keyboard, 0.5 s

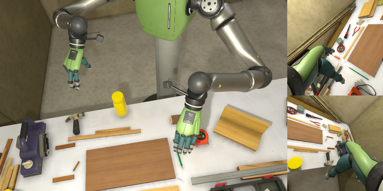R -320 710 611, 0 100 0, -37 0 -93, 96, tips 15 -12 123, 23 106 124, 6 106 125, -10 39 71, -22 38 64. L 85 753 340, 0 100 0, 37 0 93, 96, tips 15 12 123, 21 -106 124, 4 -106 125, -13 -107 122, -28 -104 102. Camera 1019, -6 82 57, 100 7 0

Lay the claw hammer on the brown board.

R> a10 f14 s4 e5 x23 thumb 0 16 1 index 2 -18 1 middle 1 -16 0 ring 0 1 -4 little 0 1 -3
